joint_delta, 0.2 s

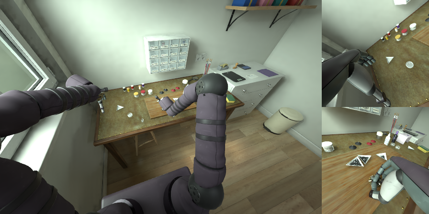R joints -3 34 -12 120 -122 33 171, 669 -258 42, 33 19 -92, 50 -86 0, 0, tips 17 33 121, 18 48 122, 7 37 68, -9 35 59, -23 35 53. L joints -23 19 -12 107 -46 28 43, 653 180 233, 0 0 -100, -100 0 0, 114, tips 15 24 137, 21 -109 141, 4 -109 141, -13 -110 136, -28 -111 118. Torso joints 431. Camera 50 -25 728, 67 -22 -71, -31 -95 0

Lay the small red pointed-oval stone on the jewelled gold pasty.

R677479625506344501530501t501503499i500498499m500500500r500500500l500500500 L500500499501499499501500
